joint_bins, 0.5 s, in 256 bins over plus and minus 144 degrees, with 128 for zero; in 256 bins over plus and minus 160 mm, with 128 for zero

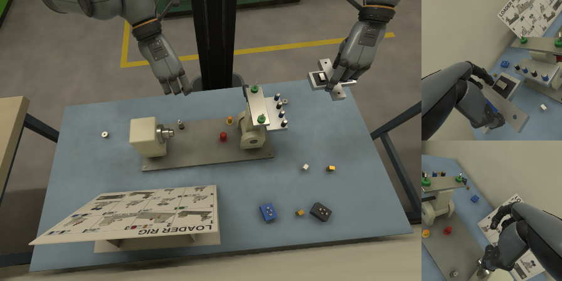R joints 39 69 -26 115 -112 73 -155, 521 -153 307, 0 0 -100, 93 37 0, 19, tips 17 22 108, 26 70 109, 6 44 75, -13 40 67. L joints 16 74 -12 127 67 -67 23, 539 267 293, 1 0 -100, -92 40 -1, 38, tips 16 -9 124, 27 -82 125, 6 -45 64, -14 -43 57. Torso joints 683. Base. Camera 881 -76 752, -40 -1 -92, 10 99 -5

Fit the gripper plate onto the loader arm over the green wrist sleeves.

128 128 128 128 128 128 128 50 128 128 128 128 128 128 128 128 128 128 128 128 142 121 117 128 122 121 137 62 128 128 128 128 128 128 128 128 128 128 128 128 128 128 128 128
